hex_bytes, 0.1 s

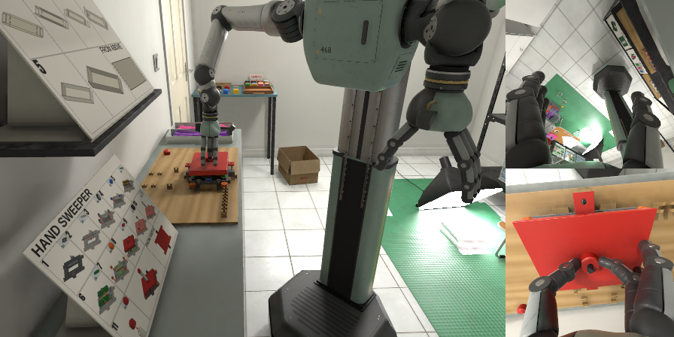R -165 493 1221, -3 100 -6, 4 -6 -100, 25, tips 0 -22 144, 23 79 145, 0 21 146, -23 78 145. L 296 242 516, 0 100 0, -72 0 69, 126, tips 0 76 145, 23 -74 147, 0 -74 147, -23 -74 147. Base. Camera 1400, 0 41 91, 100 0 0

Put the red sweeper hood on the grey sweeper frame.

8037FE80B80C7DF7F5EB4800800800800800800800800800800800800800800800800800800000800800800800800800800800800800800800800800800
